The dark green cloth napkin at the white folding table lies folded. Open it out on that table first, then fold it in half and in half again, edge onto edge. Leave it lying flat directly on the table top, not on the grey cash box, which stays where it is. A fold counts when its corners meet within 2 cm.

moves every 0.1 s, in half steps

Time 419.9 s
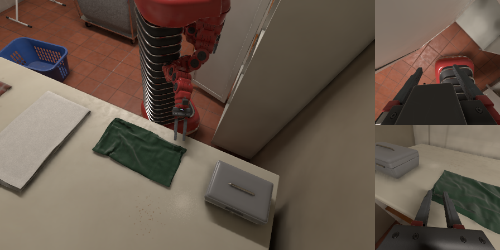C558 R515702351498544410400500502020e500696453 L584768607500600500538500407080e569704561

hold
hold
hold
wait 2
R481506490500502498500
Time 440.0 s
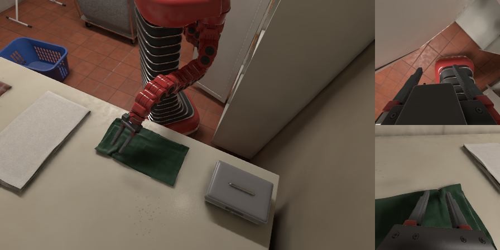C558 R446705338450562440424501564042e506680419 L584768607500600500538500407080e569704561

R458540496501504504500e482524492
R479526498
hold
hold
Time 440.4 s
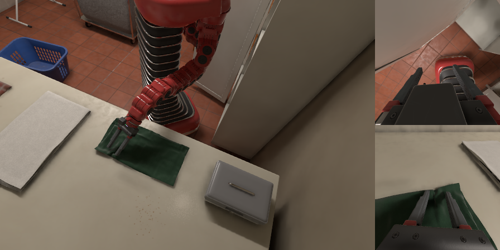C558 R442709338448562441424500565042e504682417 L584768607500600500538500407080e569704561

hold
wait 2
R498500502
R498504502
R498506502
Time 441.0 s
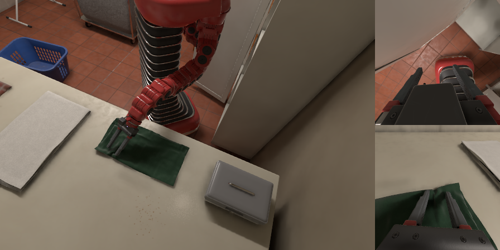C558 R442710338448561441424499565042e504683418 L584768607500600500538500407080e569704561

R498508500
R500508500
R500508500
R500508502
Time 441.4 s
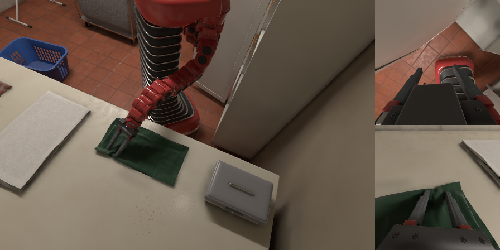C558 R442711338448562441424499565042e504684418 L584768607500600500538500407080e569704561

R498508502
R498508502
R498508502
R498508502
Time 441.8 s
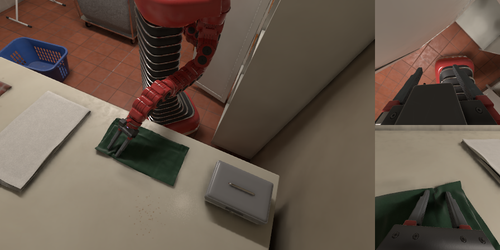C558 R442712338448561440424500565042e504685418 L584768607500600500538500407080e569704561

R498498500
hold
hold
hold
R498498502
